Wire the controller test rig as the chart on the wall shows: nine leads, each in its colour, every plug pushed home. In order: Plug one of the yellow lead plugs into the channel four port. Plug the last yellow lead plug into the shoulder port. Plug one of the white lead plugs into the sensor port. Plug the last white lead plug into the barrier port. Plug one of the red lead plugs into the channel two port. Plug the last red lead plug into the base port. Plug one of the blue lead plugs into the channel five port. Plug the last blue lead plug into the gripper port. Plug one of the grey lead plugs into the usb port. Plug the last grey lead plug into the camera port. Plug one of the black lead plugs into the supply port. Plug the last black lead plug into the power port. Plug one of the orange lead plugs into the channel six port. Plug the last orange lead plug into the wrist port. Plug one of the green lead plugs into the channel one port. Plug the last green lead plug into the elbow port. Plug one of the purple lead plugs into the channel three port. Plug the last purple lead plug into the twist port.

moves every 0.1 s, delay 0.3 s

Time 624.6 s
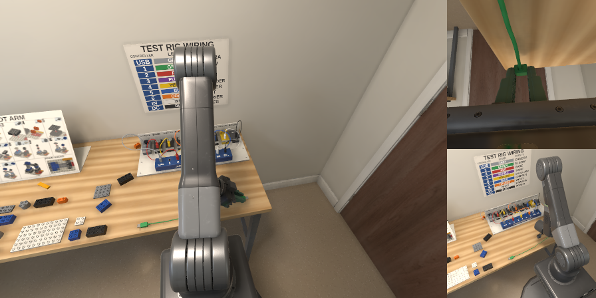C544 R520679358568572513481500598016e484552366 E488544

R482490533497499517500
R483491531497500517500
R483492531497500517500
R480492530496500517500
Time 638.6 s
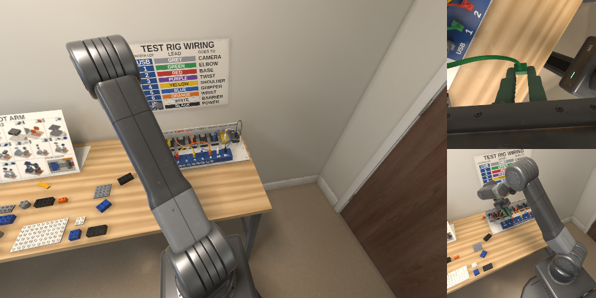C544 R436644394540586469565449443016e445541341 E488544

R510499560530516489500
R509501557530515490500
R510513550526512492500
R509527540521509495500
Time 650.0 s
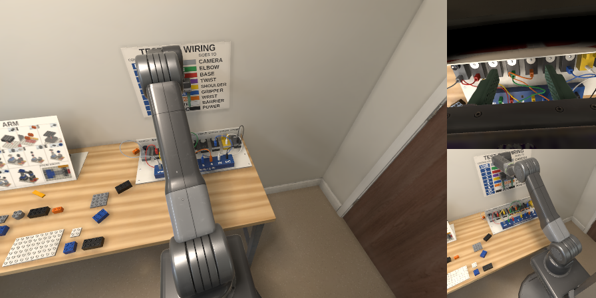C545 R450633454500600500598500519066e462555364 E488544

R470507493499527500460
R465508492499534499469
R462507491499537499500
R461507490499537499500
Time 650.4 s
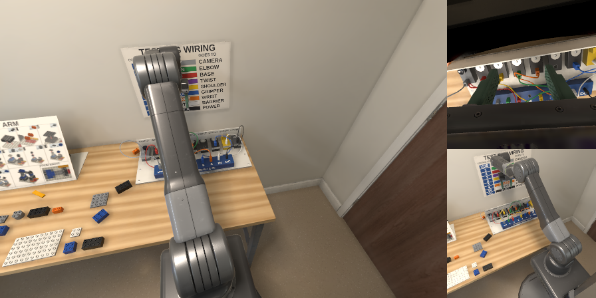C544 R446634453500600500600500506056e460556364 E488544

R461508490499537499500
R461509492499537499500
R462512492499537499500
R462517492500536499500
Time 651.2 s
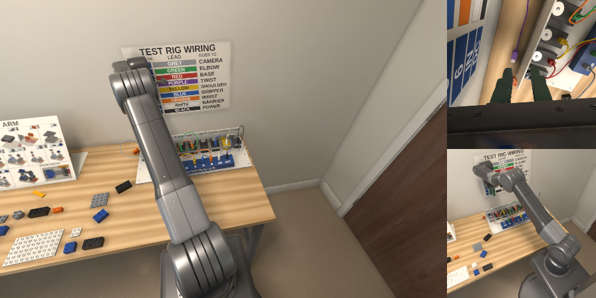C544 R411645446501600496548496412025e441568363 E488544

R497550498
R501546497
R502535498
R501523500
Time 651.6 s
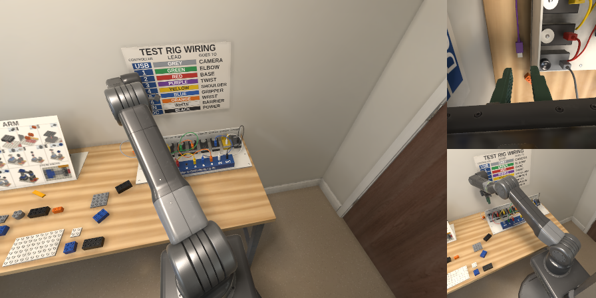C545 R403664445501600495525495403025e436578366 E488544

R501511500
R501503500
hold
hold
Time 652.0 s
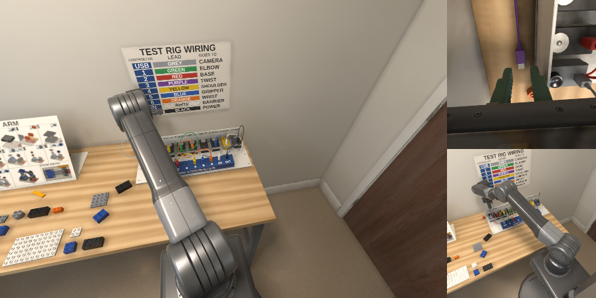C545 R403678445501600495525495403025e435584367 E488544

R503510499
R504520499
R504524499
R503521499
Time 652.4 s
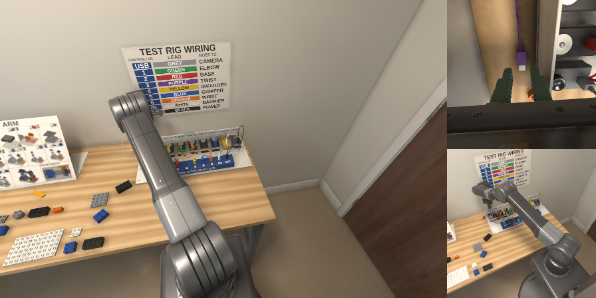C544 R404680445501600495525495403025e435585368 E488544

R503516499
R502511499
R501505499
hold
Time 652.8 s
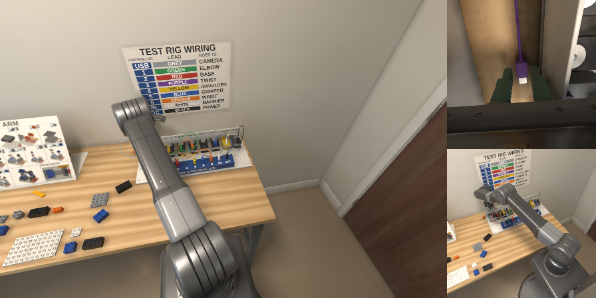C545 R405688445501600495525495403025e434589369 E488544

hold
R501498499500500500475
hold
hold
hold
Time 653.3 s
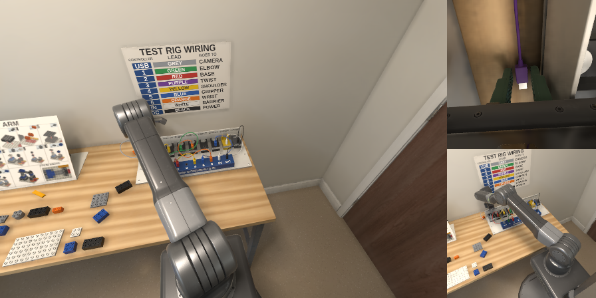C544 R405691445501600495525495403025e434590369 E488544

hold
hold
R502488499
R502476499
R503462500
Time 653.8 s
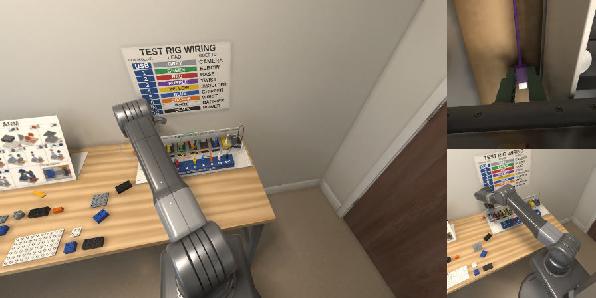C545 R405691445501600495525495403016e434590369 E488544

R506453501501500500500
R516444503504500501500
R528440505506500501500
R540437508509500502500
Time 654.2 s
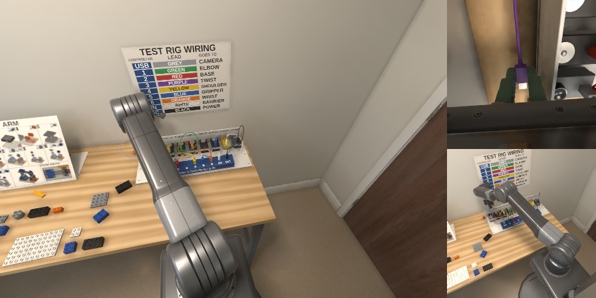C545 R405679445501600495525495403016e435585368 E488544

R547436510510500502500
R550439509511500502500
R552444509511501502500
R557447507511501502500
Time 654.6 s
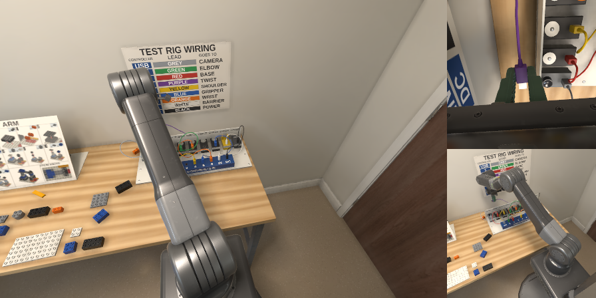C544 R421650449498600508525509404016e448558360 E488544

R562449506511500502500
R567454507511500502500
R570460510511500502500
R570464513510500502500
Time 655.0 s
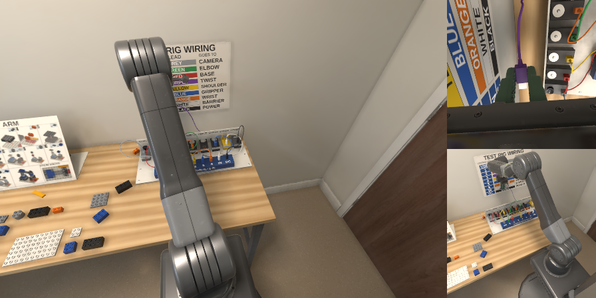C544 R442630452495597523524523406016e459544353 E488544

R567463514510500501500
R560455513512500502500
R552446510514500502500
R539435505515500503500
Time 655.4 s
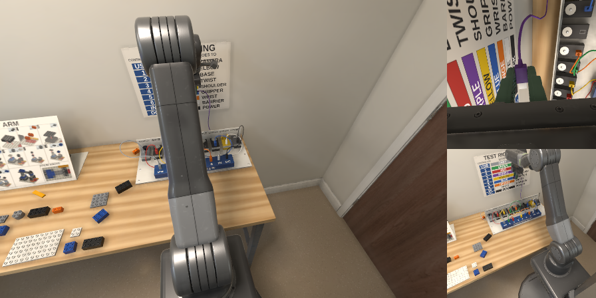C544 R471613457492592538523538411016e475534346 E488544

R524427502516501503500
R511422502517501503500
R503422501516500503500
R502425490515500503500
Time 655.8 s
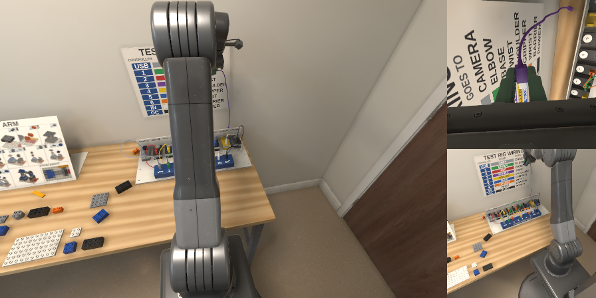C544 R492584461488580558520559422016e486525335 E488544

R505430476513500503500
R508445458508500502500
R509464445503501501500
R509481436499501500500
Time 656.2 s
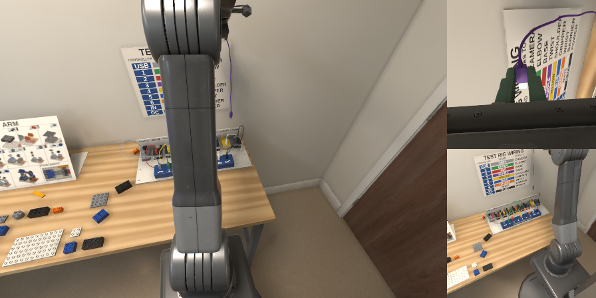C544 R494552457485565574517576437016e488519321 E488544

R509492431496501500500
R510499430494500500500
R512502431494500500500
R513502433494501499500
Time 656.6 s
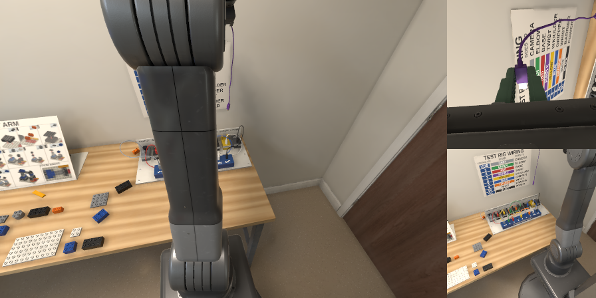C544 R498542431485564575516577438016e489512296 E488544

R513502435493501499500
R513504435493501499500
R513508435492501499500
R513520438488501499500
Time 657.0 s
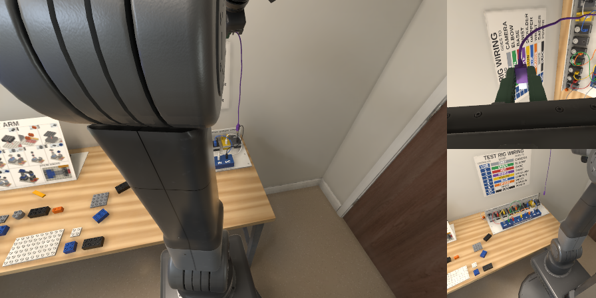C544 R502542406486569571515572433016e489511278 E488544

R512535444484500498500
R508554460480500496500
R503568476476500495500
R497578490475500495500
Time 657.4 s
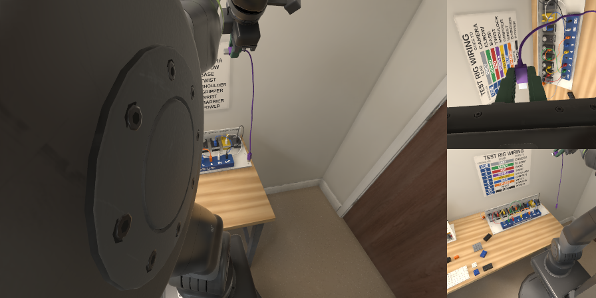C544 R508548380488578561515563424016e485514258 E488544

R491579497476500495500
R480575497479500496500
R469570495483500497500
R458564492488500497500
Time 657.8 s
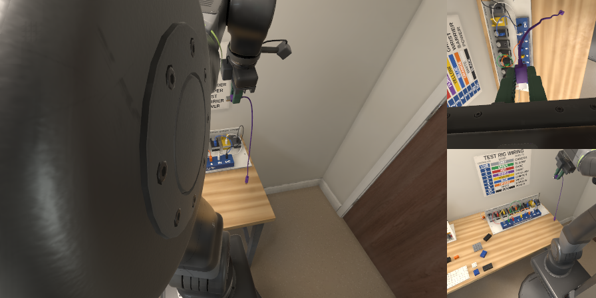C544 R508582370494596528519529406016e487513265 E488544

R451558490491500498500
R446552489493500499500
R444549489494500500500
R442549489495500500500
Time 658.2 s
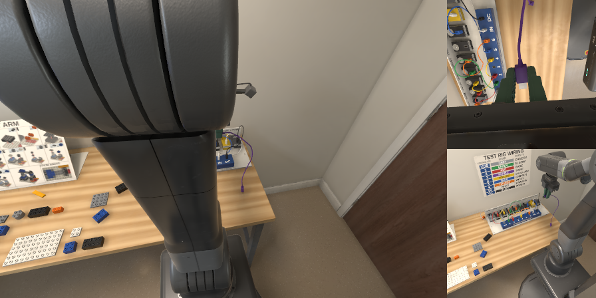C544 R494607367499600510520510402016e489511276 E488544

R442552488495500500500
R444555487496500501500
R447557487497501501500
R451556489498501501500
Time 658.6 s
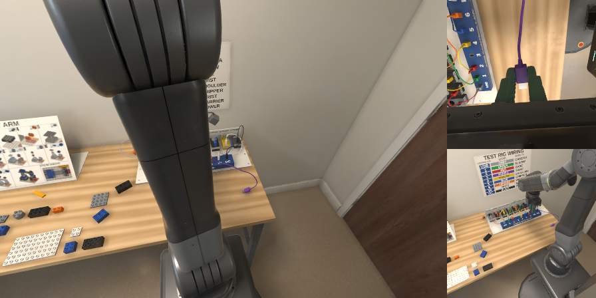C544 R467632362502600499520499402016e482512295 E488544

R455555491498500501500
R459556494
R463558497
R466559496
